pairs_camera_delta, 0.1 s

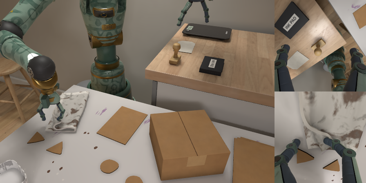R -253 82 679, 0 83 55, 100 0 1, 34, tips 0 -35 97, 0 10 97. L 170 -212 668, -1 83 56, -93 20 -31, 83, tips 0 50 96, 0 -49 97. Camera 477, 1 -83 -56

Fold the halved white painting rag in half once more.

R: position x=+0 y=-16 z=-13 rotation rx=+0.6 ry=-6.2 rz=-4.2 grip=+13 thumb thumb_x=+0 thumb_y=+7 thumb_z=+0 index index_x=+0 index_y=+19 index_z=+0 | L: position x=+0 y=+0 z=+0 rotation rx=-0.1 ry=+0.0 rz=+0.0
